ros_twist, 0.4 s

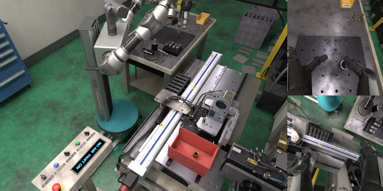R 545 70 465, 0 0 -100, 0 100 0, 126, tips 0 -75 145, 23 74 147, 0 74 147, -23 74 147. L 551 788 62, 34 55 -77, 85 -52 0, 44, tips 0 33 144, 23 -101 131, 0 -28 146, -23 -102 129. Base. Camera 391 -1294 1140, -6 68 -73, 100 9 0

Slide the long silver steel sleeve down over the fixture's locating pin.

right_twist: {linear: {x: 0.000, y: 0.000, z: 0.000}, angular: {x: 0.00, y: 0.00, z: 0.00}}
right_gripper: {position: 0.126}
right_thumb: {thumb_x: 0.000, thumb_y: 0.000, thumb_z: 0.000}
right_index: {index_x: 0.000, index_y: 0.000, index_z: 0.000}
right_middle: {middle_x: 0.000, middle_y: 0.000, middle_z: 0.000}
right_ring: {ring_x: 0.000, ring_y: 0.000, ring_z: 0.000}
left_twist: {linear: {x: 0.007, y: -0.024, z: -0.012}, angular: {x: 0.00, y: 0.00, z: 0.00}}
left_gripper: {position: 0.050}
left_thumb: {thumb_x: 0.000, thumb_y: 0.000, thumb_z: 0.000}
left_index: {index_x: 0.000, index_y: -0.002, index_z: -0.002}
left_middle: {middle_x: 0.000, middle_y: 0.000, middle_z: 0.000}
left_ring: {ring_x: 0.000, ring_y: 0.000, ring_z: 0.000}
cmd_vel: {linear: {x: 0.000, y: 0.000}, angular: {z: 0.000}}
